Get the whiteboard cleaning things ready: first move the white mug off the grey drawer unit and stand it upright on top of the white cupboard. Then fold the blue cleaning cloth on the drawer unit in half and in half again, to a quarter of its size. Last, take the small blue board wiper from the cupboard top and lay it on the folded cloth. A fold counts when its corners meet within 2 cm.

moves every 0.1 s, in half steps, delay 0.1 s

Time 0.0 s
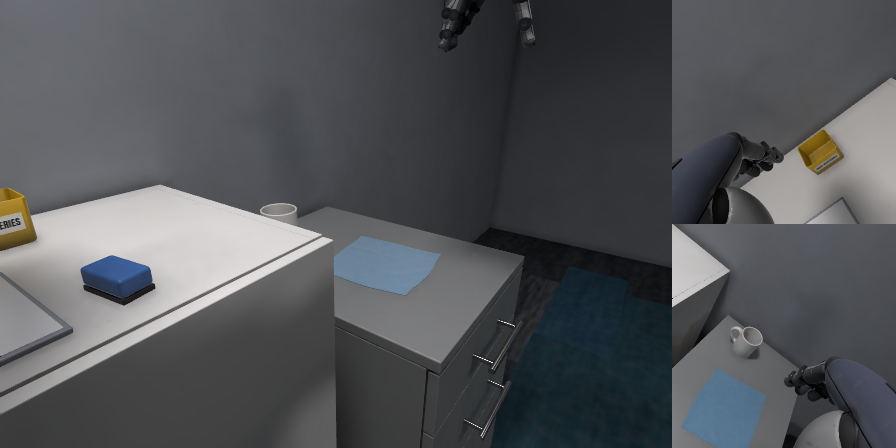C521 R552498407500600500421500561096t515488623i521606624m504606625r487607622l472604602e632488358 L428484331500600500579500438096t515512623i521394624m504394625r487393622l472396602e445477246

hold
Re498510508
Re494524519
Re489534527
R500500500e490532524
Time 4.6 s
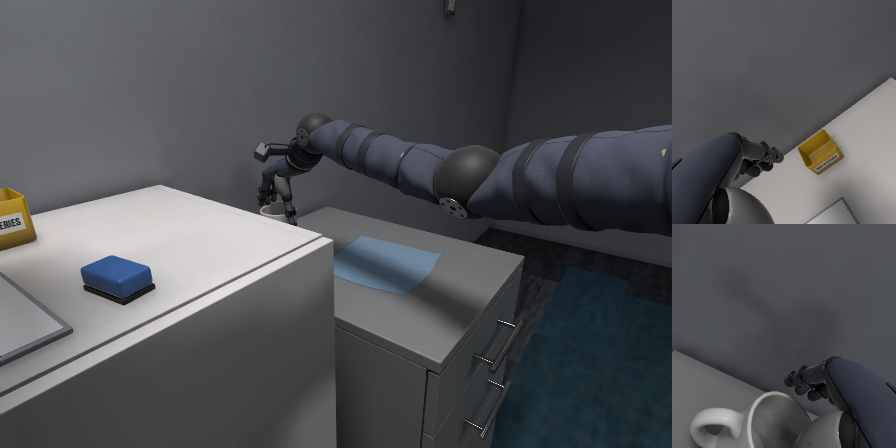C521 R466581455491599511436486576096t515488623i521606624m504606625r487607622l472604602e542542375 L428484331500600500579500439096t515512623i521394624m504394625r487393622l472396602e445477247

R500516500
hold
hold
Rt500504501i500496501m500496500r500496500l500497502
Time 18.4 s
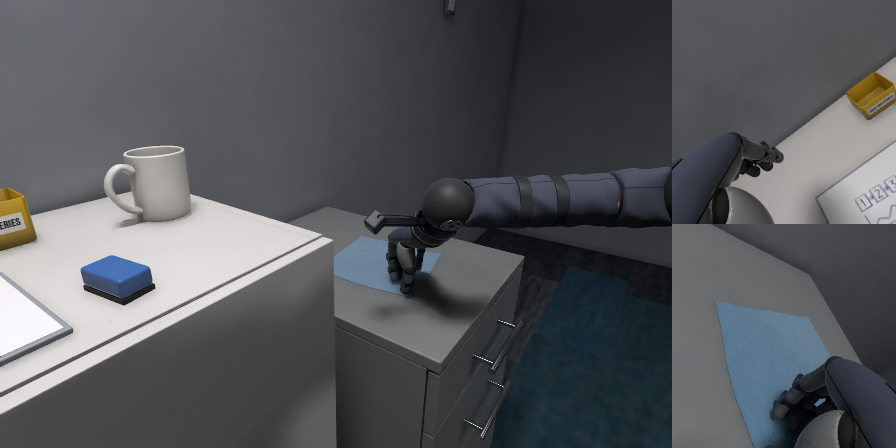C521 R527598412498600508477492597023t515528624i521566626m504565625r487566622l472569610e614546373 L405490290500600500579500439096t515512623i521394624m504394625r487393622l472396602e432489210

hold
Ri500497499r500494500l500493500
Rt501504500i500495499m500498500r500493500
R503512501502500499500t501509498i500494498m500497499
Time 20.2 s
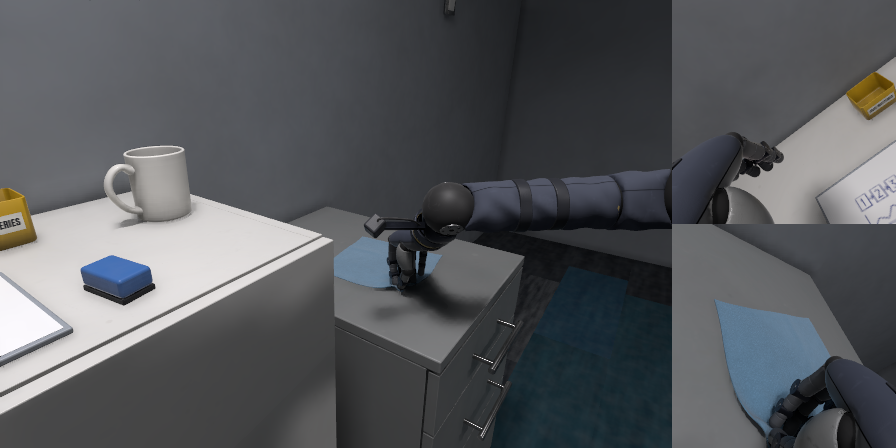C521 R527599412498600509477491597000t516542622i521555625m504556624r487553622l472555610e614547373 L405490290500600500579500439096t515512623i521394624m504394625r487393622l472396602e432489210

R500502500m500498500
R500498500
R501488504497500499500i499495498r500499500l500499499
R498478511492500498500t501505498i499495498m500499499r500499500l500499500
R494470519488500496500l500499500
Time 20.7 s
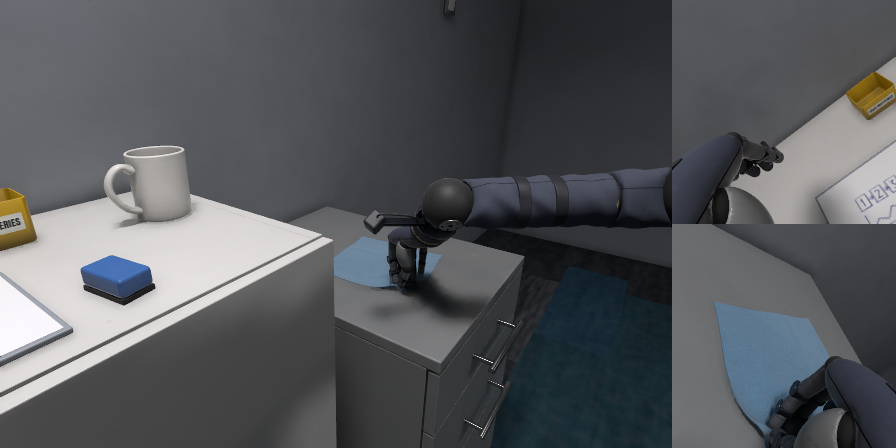C521 R527597413499600506477494597000t515543622i521554625m504554624r487551622l473553609e614546374 L405490290500600500579500439096t515512623i521394624m504394625r487393622l472396602e432489210

R491464528485500496500t501505499m500499500
R487462538482500495500i500496499
R485464545481500496500t500495503i500500501m500500502r500496500l500496500
R483472546481498496500t500498502i500497501m500497501
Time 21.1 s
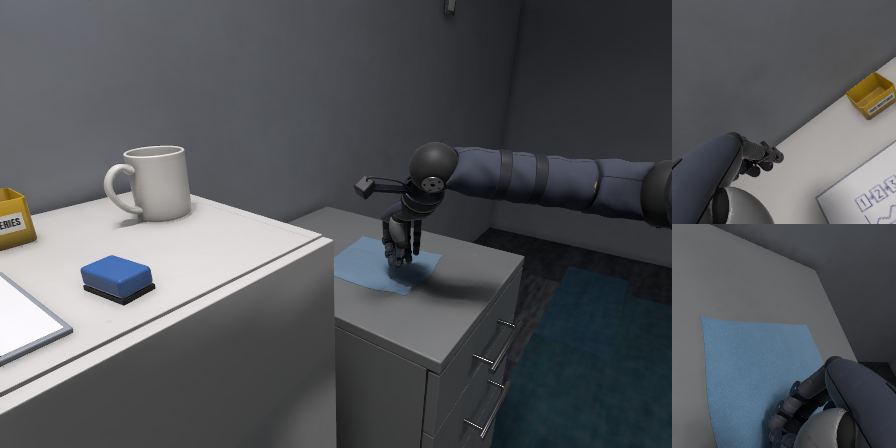C521 R524589420502600493477507597000t514543623i521554625m504554625r487550622l472552610e607547377 L405490290500600500579500439096t515512623i521394624m504394625r487393622l472396602e432489210

R482480544482494495500t501500502r500501499l500501500
R481488540484492494500t501502499i500498499m500499499
R483496529488492496500t501508498i500495498m500498499r500503500
R492500513t501506499i500496499
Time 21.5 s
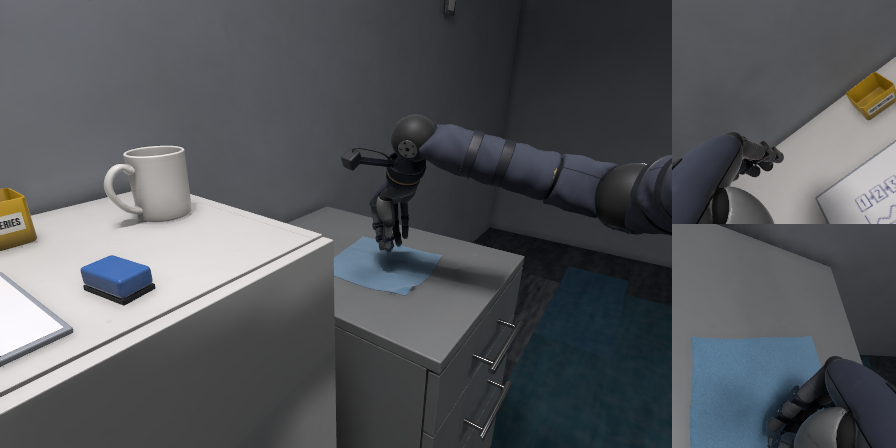C521 R521586427506598481474520594000t515541624i521552626m504551625r487550621l473552609e598549379 L405490290500600500579500439096t515512623i521394624m504394625r487393622l472396602e432489210

Rt501504499m500498500
R502498499500500500500
R500500490503500501500t501501499i500498499m500501500r500502500l500502500
R503504476507502503500t501494500i500506500m500508501r500509500l499509500
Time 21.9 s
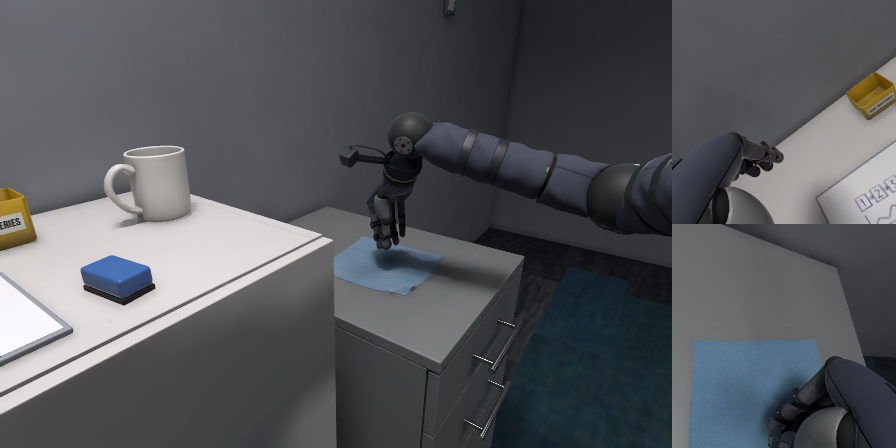C521 R520586427506598481472520594000t515542624i521552626m504551625r487552622l472553610e596549379 L405490290500600500579500439096t515512623i521394624m504394625r487393622l472396602e432489210

R510506454515504504500t500487500i500514500m500515500r500511500l500511500
R514506437521504505500t500485500i500515500m500514500r500513500l500514500
R515508427522504507500m500510500r500510500
R514510425522502507500r500506500l500506500
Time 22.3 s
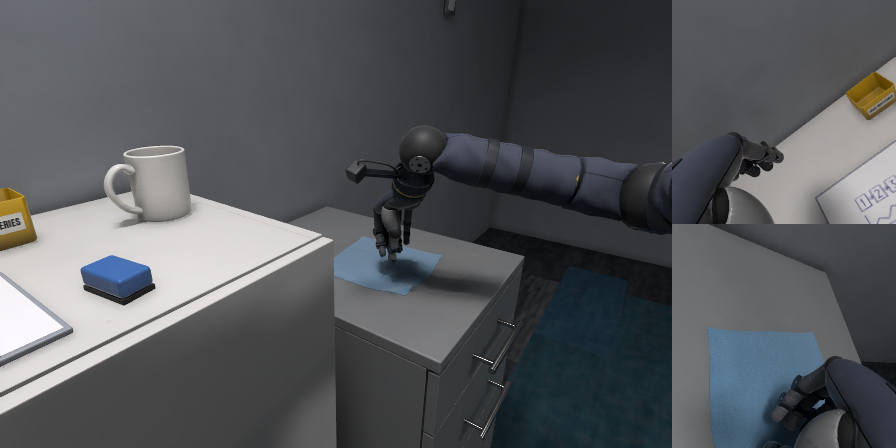C521 R523587415502600494475506597024t515527624i521566626m504566625r487566622l472568610e607547376 L405490290500600500579500439096t515512623i521394624m504394625r487393622l472396602e432489210

R512508436518502505500
R510506454512502504500
R505504475506502501500
R500502490
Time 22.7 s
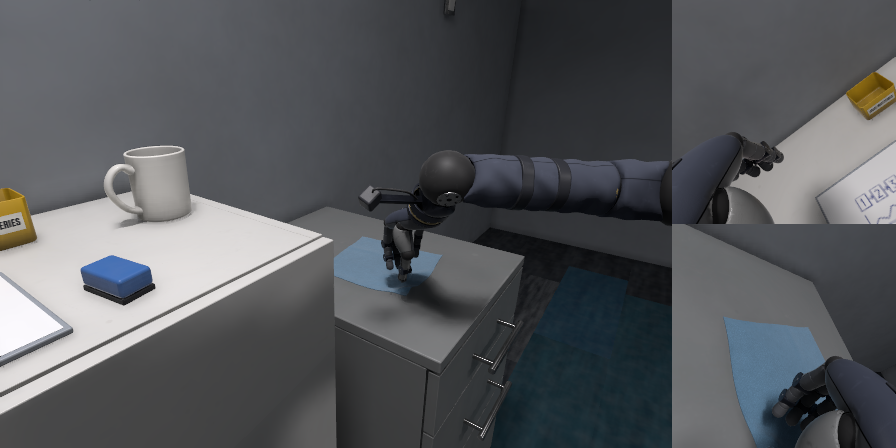C521 R525589405499600505476495597027t515526624i521568626m504568625r487568622l472570610e613546375 L405490290500600500579500439096t515512623i521394624m504394625r487393622l472396602e432489210

R501500497500500500500
hold
R500500500
R500506507
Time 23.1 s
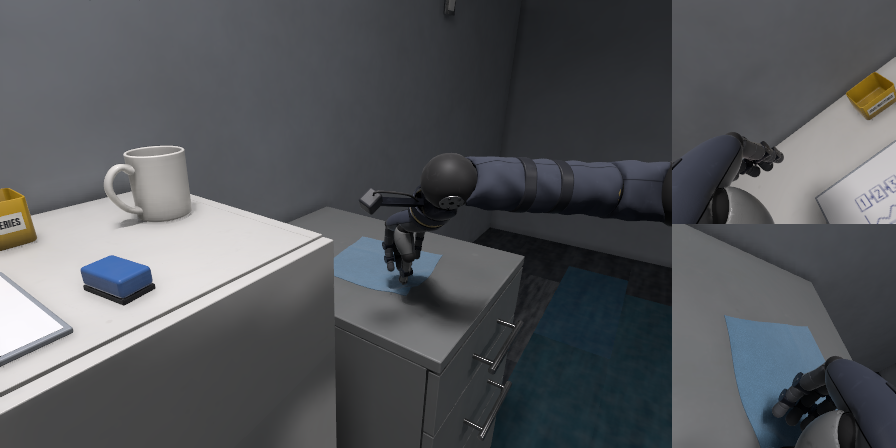C521 R525589405499600505476495597027t515526624i521568626m504568625r487568622l472570610e613545374 L405490290500600500579500439096t515512623i521394624m504394625r487393622l472396602e432489210

R504516517503500501500
R508524526503502501500
R512528531503502501500
R508526526504502502500
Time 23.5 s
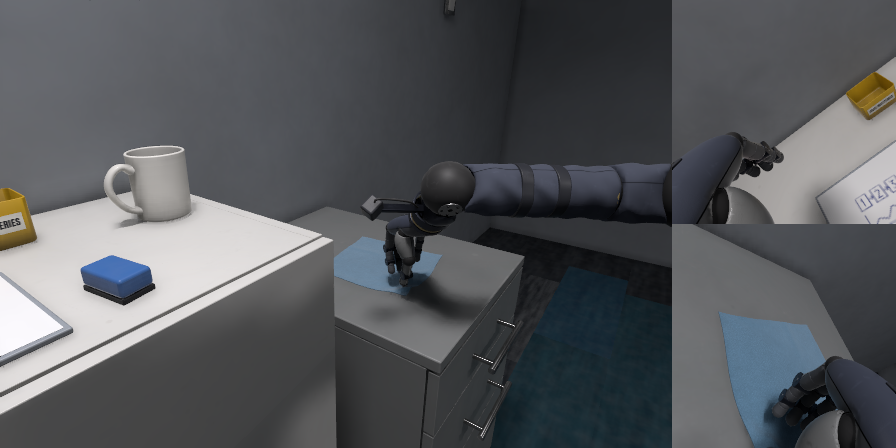C521 R526594410498600507477493597027t515526624i521568626m504568625r487568622l472570610e614546374 L405490290500600500579500439096t515512623i521394624m504394625r487393622l472396602e432489210

R506520515
R503516508
R501514502502500499500
R500514500
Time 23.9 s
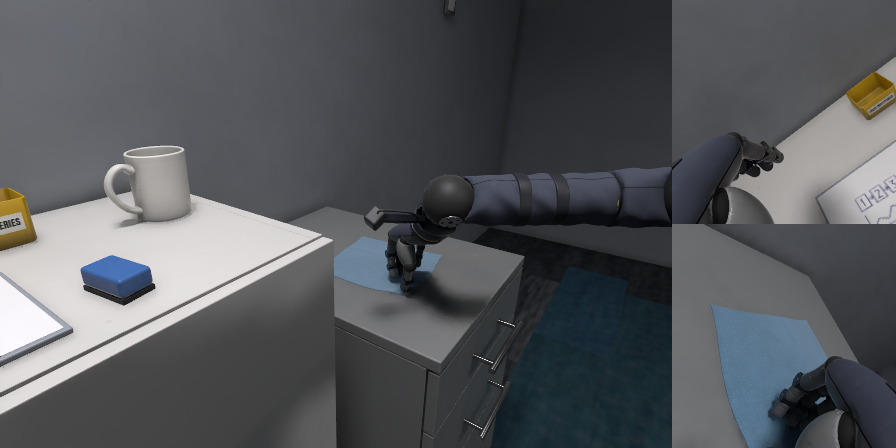C521 R527598412498600508477491597027t515526624i521568626m504568625r487568622l472570610e614547373 L405490290500600500579500439096t515512623i521394624m504394625r487393622l472396602e432489210

R500516500
R500514500
Rt501504501i500496500m500496500r500496500l500496500
R501514502t501504500i500496499m500498500r500493500l500493500
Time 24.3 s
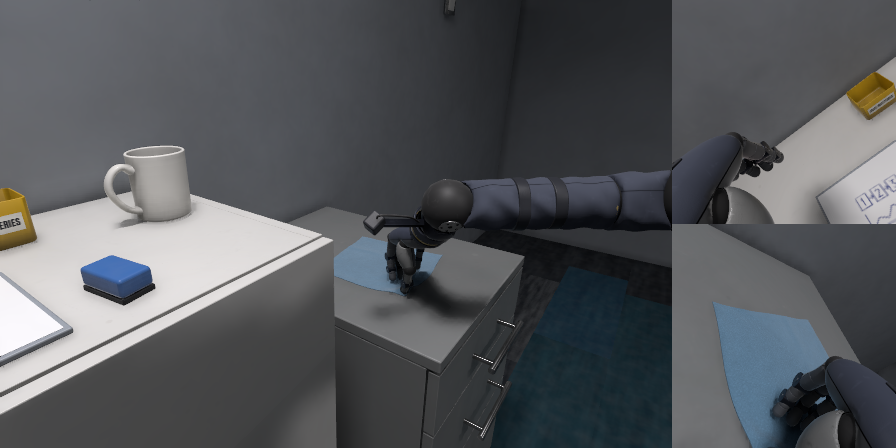C521 R527598412498600509477491597027t514526624i521567626m504568625r487568622l472570610e614547373 L405490289500600500579500439096t515512623i521394624m504394625r487393622l472396602e432489210

Rt501503501m500497500r500497500l500497500
Rt501502499i500497499r500494500l501494500
Rt501506498i500496499m500498499
Rt500499500i500501500r500497500l500497499
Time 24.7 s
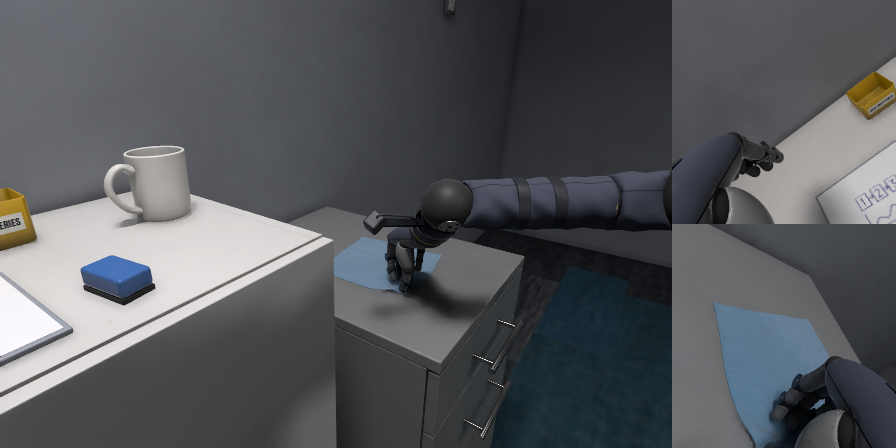C521 R527598412498600509477491597016t515532623i521562625m504564625r487560622l473562610e614547373 L405490289500600500579500439096t515512623i521394624m504394625r487393622l472396602e432489210

Rt500501500i500501500
Rt501504500i500499500m500498500
Rt501507499i499496499
Rm500498500
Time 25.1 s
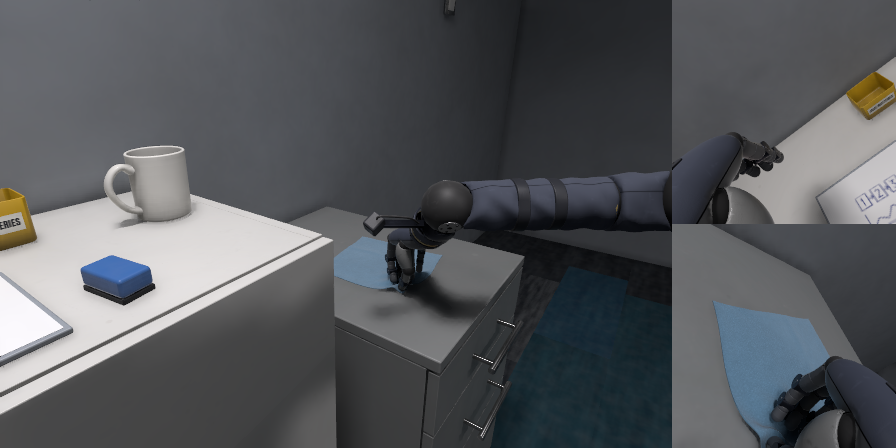C521 R527599412498600509477491597011t515536622i521561624m504563625r487560622l472561609e614547373 L405490290500600500579500439096t515512623i521394624m504394625r487393622l472396602e432489210

Rt499493502i500503501m500501500r500499500l500499500
Rt499495502i500501501m500499500r500498500
Rt500500501i500498500l500498500
Rt500502500i500495499m500497500
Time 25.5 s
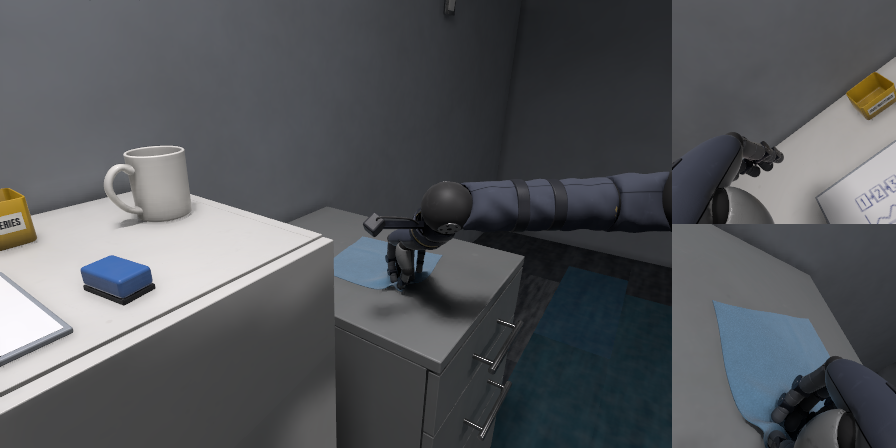C521 R527599413498600509478491597006t516540622i521560625m504561625r487558622l472560609e614548373 L405490290500600500579500439096t515512623i521394624m504394625r487393622l472396602e432489210

Rt500503500r500499500
Ri500497499m500497499r500498500l501498500
Rt500502500
Ri500497500r500498500
Rm500499500
Ri500496499m500499500l500499500
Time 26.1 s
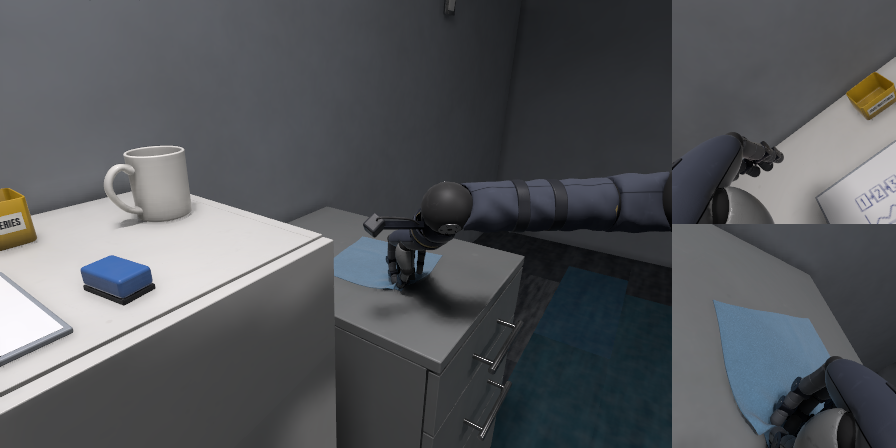C521 R527599413498600509478491597000t516543622i521557625m504557624r487555622l473557609e614548373 L405490290500600500579500439096t515512623i521394624m504394625r487393622l472396602e432489210

Rt500502499m500498500r500499500l500498500
Rt500503499
Rr500499500
hold
Ri500496499
R502500499
R500494500
R499488503497500499500r500499500
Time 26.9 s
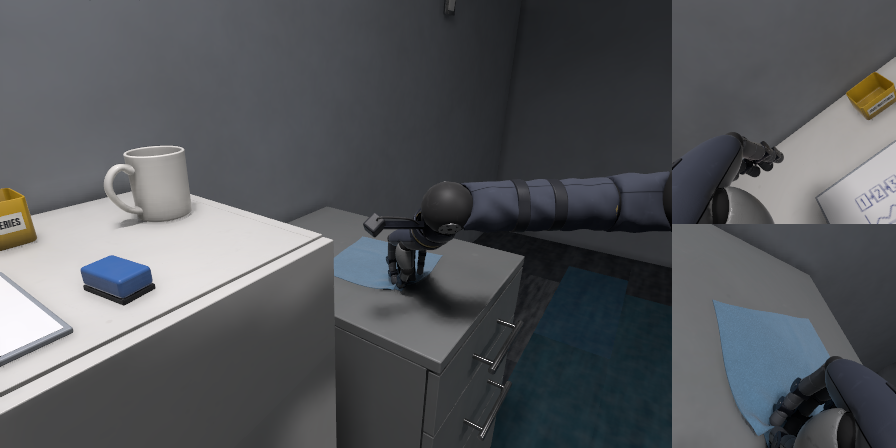C521 R527599412498600509477491597000t516543622i521557625m504556624r487554622l473556609e614547373 L405490290500600500579500439096t515512623i521394624m504394625r487393622l472396602e432489210

R497480507492500498500
R496470515488500496500
R492464523483500497500
R490464534482500495500
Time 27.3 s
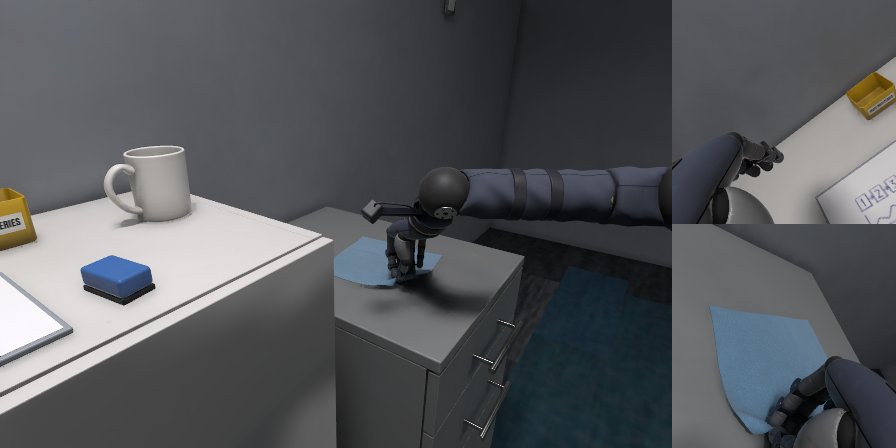C521 R527595414499600503477497597000t516543622i521557625m504556624r487553622l473556609e613547374 L405490290500600500579500439096t515512623i521394624m504394625r487393622l472396602e432489210

R485466542482500495500
R482472544482500495500
R481480543482496495500
R482488537485492496500
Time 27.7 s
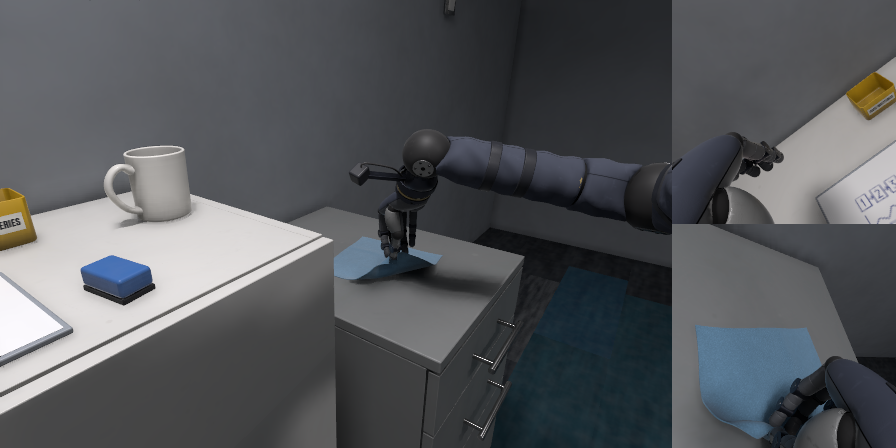C521 R524588422503599489478511597000t516543622i521557625m504556624r487553622l473556609e604548377 L405490290500600500579500439096t515512623i521394624m504394625r487393622l472396602e432489210

R483494531486490497500m500499500
R483500529488488496500
R482502530487488495500
R481502528487488495500t501504499i500496499l500499500
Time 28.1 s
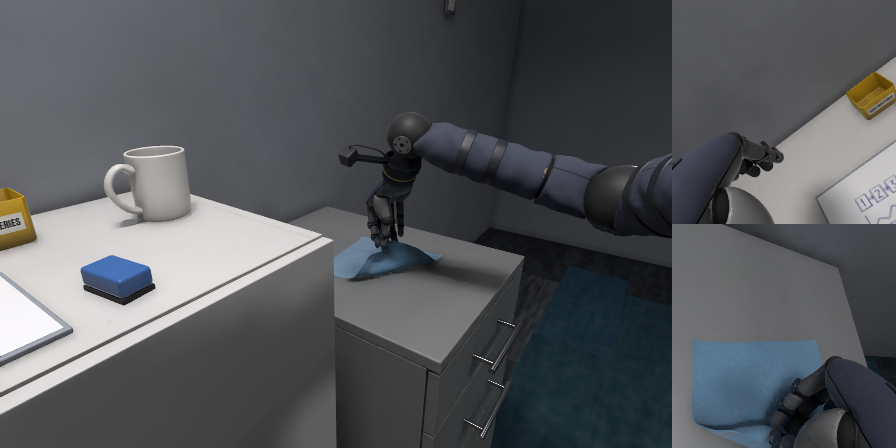C521 R519586430508597477470524592000t515543622i521557625m504555624r487553622l473556609e591550380 L405490290500600500579500439096t515512623i521394624m504394625r487393622l472396602e432489210

R479502526488488496500
R480504521491486497500
R481504515492484496500r500499500
R481502511495482496500
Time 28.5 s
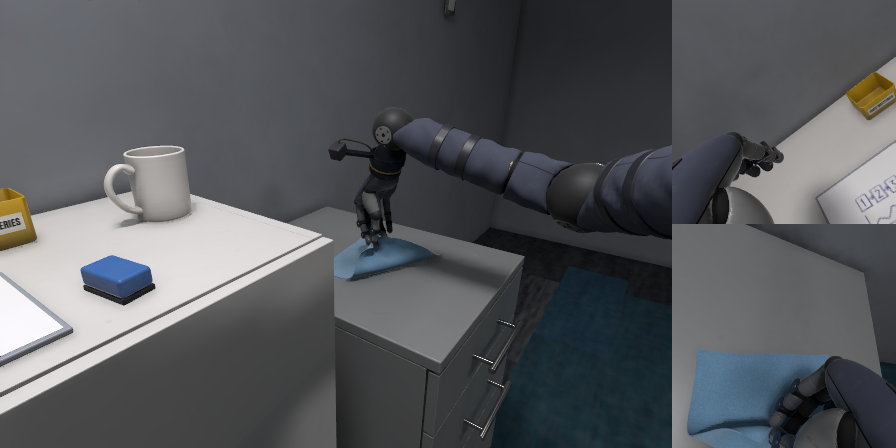C521 R515587435514594469462534586000t516543622i521556625m504555624r487553622l473555609e580548382 L405490290500600500579500439096t515512623i521394624m504394625r487393622l472396602e432489210

R481502508496482498500
R483502507496482498500
R483502507496482498500
R482504505498482497500
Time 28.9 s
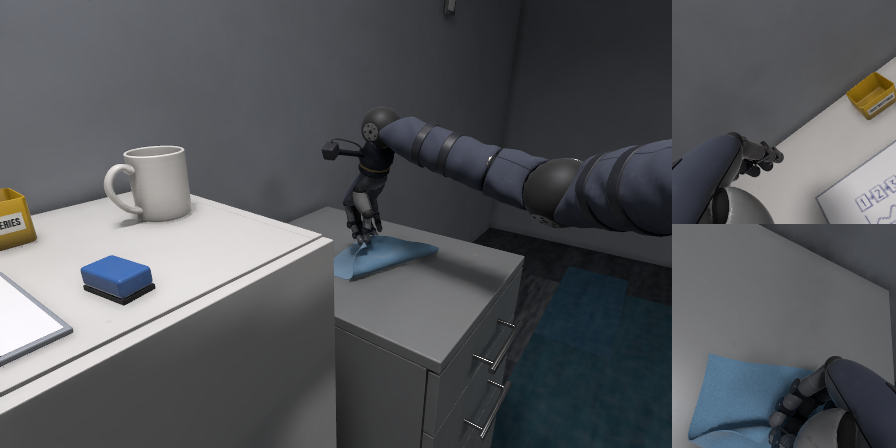C521 R512587436520593468452538579000t516543622i521556625m504555624r487552622l473555609e575547382 L405490290500600500579500439096t515512623i521394624m504394625r487393622l472396602e432489210

R482504505499482498500
R482502503497480499500
R483502500496480498500
R483502500498482497500
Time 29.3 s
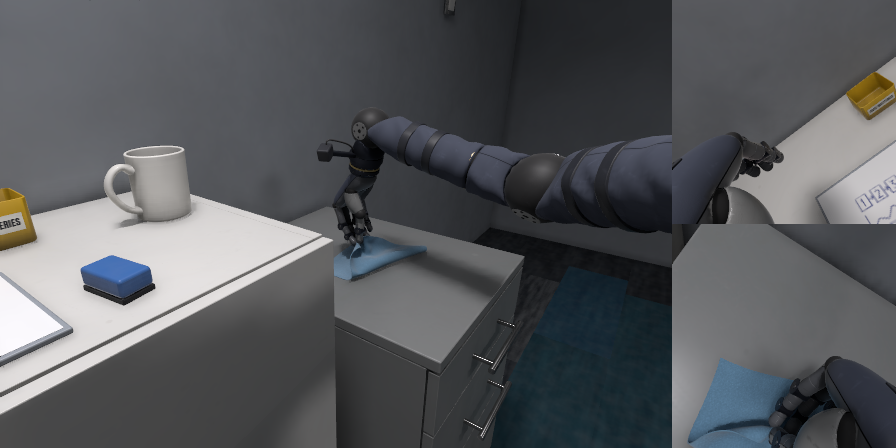C521 R508588437526591469442541571000t516543622i521556625m504555624r487552622l473555609e568545382 L405490290500600500579500439096t515512623i521394624m504394625r487393622l472396602e432489210

R483502500499482498500
R484500499500480500500i499495499
R483500497501480502500
R485500496501482502500m500499500
